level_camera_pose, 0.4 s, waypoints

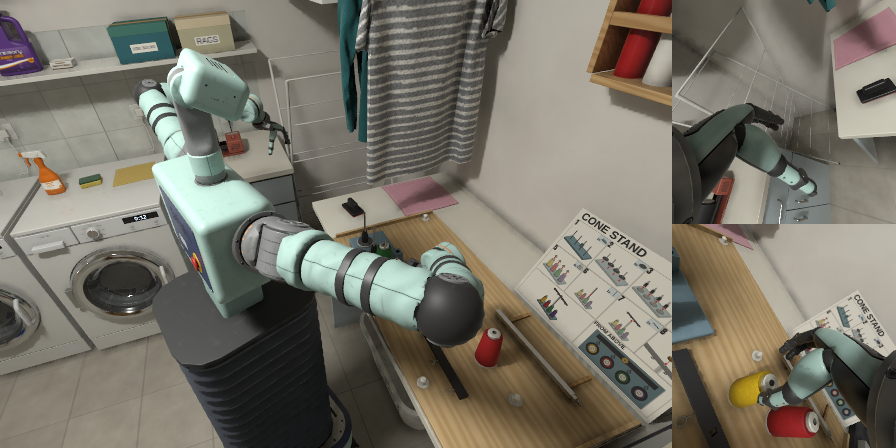R 259 708 621, 0 100 0, 78 0 62, 60, tips 13 3 104, 20 75 105, 5 75 105. L -244 571 1247, 0 100 0, -54 0 -84, 81, tips 13 10 103, 18 -89 104, 3 -90 105. Base. Camera 861, -3 60 80, 100 6 0
R565677405500600500578500562060t500500500i500500500m500500500 L439643562500600500446500416081t500500500i500500500m500500500 B500500500

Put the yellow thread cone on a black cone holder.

R567678403500600500578500562060
